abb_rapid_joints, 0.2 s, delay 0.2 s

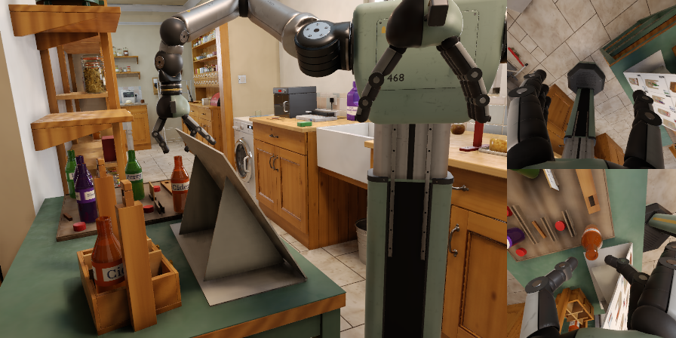R joints 48 140 -74 118 -63 21 -43, 122 -638 1052, 1 0 -100, -51 86 0, 41, tips 0 -30 145, 23 103 129, 0 28 146, -23 102 130. L joints 128 3 -105 90 -77 38 -94, 484 -42 1176, 0 0 -100, 0 -100 0, 126, tips 0 76 145, 23 -74 147, 0 -74 147, -23 -74 147. Torso joints 780. Base. Camera 1054 -96 1227, -92 -31 -23, -31 95 -5
T_ROB_R: MoveAbsJ [47.9,139.8,-73.5,118.1,-62.6,20.9,-42.6], vmax, fine, tool0;
T_ROB_R: g_MoveTo 40.8;
T_ROB_R: Set_thumb [0.0,-30.5,144.6];
T_ROB_R: Set_index [23.0,102.8,129.1];
T_ROB_R: Set_middle [0.0,28.1,146.2];
T_ROB_R: Set_ring [-23.0,102.2,129.6];
T_ROB_L: MoveAbsJ [127.6,3.4,-105.4,89.9,-77.2,37.6,-94.3], vmax, fine, tool0;
T_ROB_L: g_MoveTo 126.1;
T_ROB_L: Set_thumb [0.0,75.7,144.9];
T_ROB_L: Set_index [23.0,-74.1,146.5];
T_ROB_L: Set_middle [0.0,-74.1,146.5];
T_ROB_L: Set_ring [-23.0,-74.1,146.5];
Set_torso [780.1];
Set_base [0.0,0.0,0.0];

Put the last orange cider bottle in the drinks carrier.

T_ROB_R: MoveAbsJ [48.1,139.4,-74.2,118.3,-62.1,20.2,-42.3], vmax, fine, tool0;
T_ROB_R: g_MoveTo 37.0;
T_ROB_R: Set_thumb [0.0,-27.5,144.6];
T_ROB_R: Set_index [23.0,103.7,128.3];
T_ROB_R: Set_middle [0.0,25.1,146.2];
T_ROB_R: Set_ring [-23.0,102.6,129.4];
